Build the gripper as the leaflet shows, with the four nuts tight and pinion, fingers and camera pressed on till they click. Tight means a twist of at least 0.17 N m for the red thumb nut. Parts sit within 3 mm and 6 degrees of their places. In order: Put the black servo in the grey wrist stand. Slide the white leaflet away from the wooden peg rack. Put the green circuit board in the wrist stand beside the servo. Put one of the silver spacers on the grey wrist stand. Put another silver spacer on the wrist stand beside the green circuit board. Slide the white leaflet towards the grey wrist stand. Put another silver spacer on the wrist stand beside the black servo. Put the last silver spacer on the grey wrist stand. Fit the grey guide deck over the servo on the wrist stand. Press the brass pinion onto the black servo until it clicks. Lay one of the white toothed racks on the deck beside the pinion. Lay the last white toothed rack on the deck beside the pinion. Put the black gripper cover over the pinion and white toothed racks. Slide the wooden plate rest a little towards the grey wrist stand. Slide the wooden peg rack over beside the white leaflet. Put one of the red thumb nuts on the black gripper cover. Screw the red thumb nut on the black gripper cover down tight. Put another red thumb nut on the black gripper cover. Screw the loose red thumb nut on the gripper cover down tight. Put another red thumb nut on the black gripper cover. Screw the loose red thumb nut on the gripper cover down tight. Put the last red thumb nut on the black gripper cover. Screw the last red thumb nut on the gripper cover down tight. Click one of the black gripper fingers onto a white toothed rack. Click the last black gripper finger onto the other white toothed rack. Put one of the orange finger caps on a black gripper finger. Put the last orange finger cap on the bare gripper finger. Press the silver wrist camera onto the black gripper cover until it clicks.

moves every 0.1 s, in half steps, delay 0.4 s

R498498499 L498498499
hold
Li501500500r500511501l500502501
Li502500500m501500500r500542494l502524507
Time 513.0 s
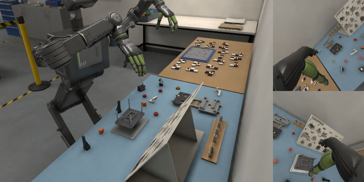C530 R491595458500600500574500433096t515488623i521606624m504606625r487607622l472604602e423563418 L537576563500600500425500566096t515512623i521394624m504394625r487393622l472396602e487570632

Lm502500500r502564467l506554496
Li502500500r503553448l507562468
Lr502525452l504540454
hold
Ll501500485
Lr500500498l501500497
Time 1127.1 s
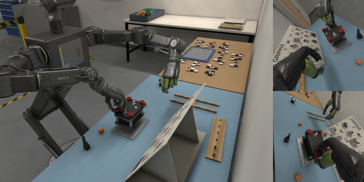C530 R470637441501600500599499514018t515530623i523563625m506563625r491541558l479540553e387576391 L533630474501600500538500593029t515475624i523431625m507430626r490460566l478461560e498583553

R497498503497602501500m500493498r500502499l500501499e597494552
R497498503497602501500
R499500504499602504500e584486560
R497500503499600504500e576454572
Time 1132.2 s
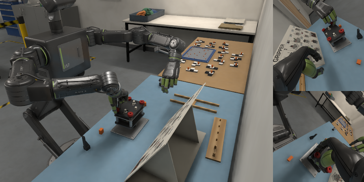C530 R470638440501600500523500597018t515530625i524563625m506564626r490540566l479540559e397585394 L533630474501600500538500593029t515475624i523431625m507430626r490460566l478461560e498583553

R497498503501576498500t502519494i498492498m500490496l500500498
R499498504501568498500i498491497r500500497l500500498
R497500503500566500500l500501498
R497500503499568502500r500501497l500501498e508494502
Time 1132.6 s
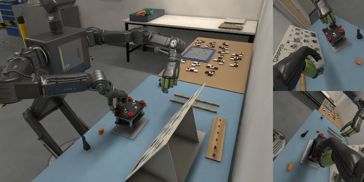C530 R470638440500600500570500572017t515532624i524563625m506564626r490540562l479540556e387579391 L533630474501600500538500592029t515475624i523431625m507430626r490460566l478461560e498584553

R499500504499570502500
R499500502500574500500m499489495l500501498
R497500501500584500500i499492498m499489496r499501498
R499500502500592500500
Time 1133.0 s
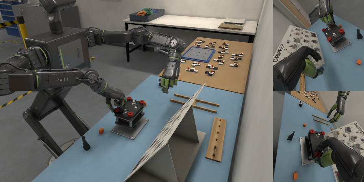C530 R470638441501600500596499528017t515532624i524563625m507564626r490540559l479541553e385574391 L533630474501600500538500593029t515475624i523431625m507430626r490460566l478461560e498583553

R499500502499598502500e585492535
R499500502499602502500m500488495r500502499
R498500499499604502500
R498500499499602502500e587500557
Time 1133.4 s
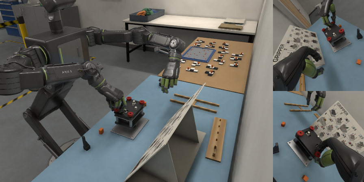C530 R470638441501600501595499468017t515532624i524562625m506564626r490541557l478541551e394575394 L533630474501600500538500593029t515475624i523431625m507430626r490460566l478461560e498583553

R497500501499602502500t507518494e578470564
R497498501499596502500e566444571
R497498501498578499500e546450561
R497498501498556499500t510518494i497492497
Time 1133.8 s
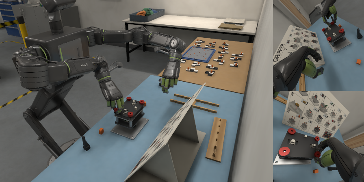C530 R471638441501600501546501411016t511532624i525562625m507564625r490543556l478542551e413574404 L533630474501600500538500593029t515475624i523431625m507430626r490460566l478461560e498583553

R499498502500530500500t512518495i497491497m499490496
hold
hold
Rt513518494i498489496
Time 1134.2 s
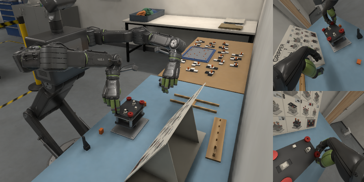C530 R470638441501600500488500401015t510533624i525563625m507563625r490543556l478542551e423565416 L533630475501600500538500592029t515475624i523431625m507430626r490460566l478461560e498583553

Rt509512497i498493498m500494498
Rt502503500i500498500m500499500
R502496501t500498500i500501500m500502500
Rt500496500i500503500m500503500
R500498500t501493500i499506500m500506500r500500501l500500501
Rt503493500i499506500m500506500r500498504
